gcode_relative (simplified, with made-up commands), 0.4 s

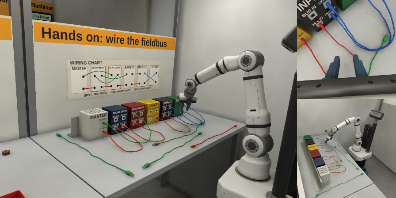R 562 -165 133, 35 -33 -88, -68 -73 1, 30. Base. Camera -143 1169 510, 59 -78 -21, -79 -61 6

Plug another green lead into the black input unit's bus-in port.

G91 G1 X-54.0 Y13.2 Z-4.3 A0.2 B-0.1 C-16.0 S30.5
